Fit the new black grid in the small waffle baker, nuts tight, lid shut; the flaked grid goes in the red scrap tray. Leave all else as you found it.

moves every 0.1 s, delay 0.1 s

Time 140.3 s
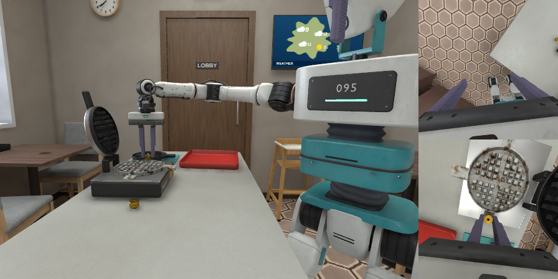C509 R439555475500600500403500476026e505490512 L554481320500600500434500575128e620447319

R500500501501465500500
R500500501500474500500
R500499501500474500500
R500500500500467500500e500497499
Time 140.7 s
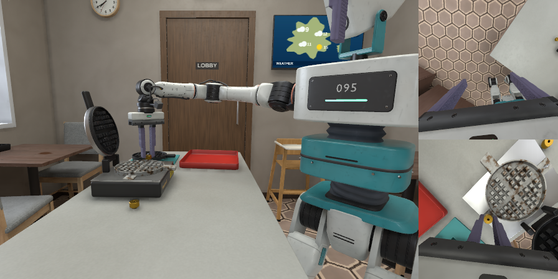C509 R439555475500600500425500433026e505490512 L554481320500600500434500575128e620447319

R500500500501461500500
R500499500500458500500
R500500501500457500500
R500500501500458500500
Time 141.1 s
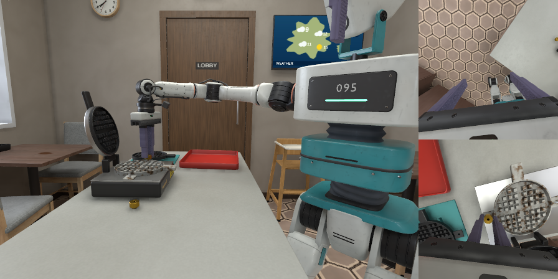C509 R439555475500600500476500403026e505489511 L554481320500600500434500575128e620447319

R500499501501458500500
R500499501500458500500
R500500501500458500500
R500500501500458500500e500497499
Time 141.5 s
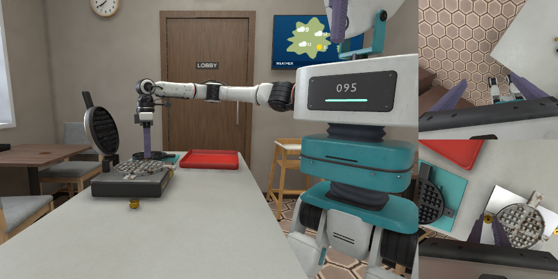C509 R439554475500600500539500408026e505490511 L554481320500600500434500575128e620447319

R500500501501458500500
R500500501501458500500
R500501501500458500500
R500500501500458500500
